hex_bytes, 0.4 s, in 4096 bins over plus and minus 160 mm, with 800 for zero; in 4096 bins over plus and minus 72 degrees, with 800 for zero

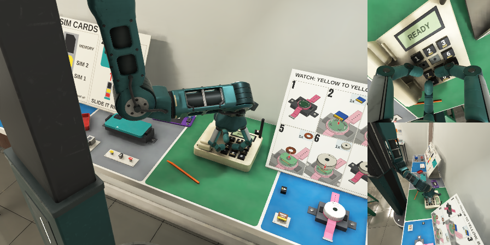R 137 695 783, 1 100 0, 7 0 -100, 26, tips 0 -22 137, 19 11 135, -17 10 135. Base. Camera 734, 0 61 79, 100 0 0

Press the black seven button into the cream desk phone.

77B6336667FC81E87FCB78007EF7F27EF7F97FB8037F17F6800800800
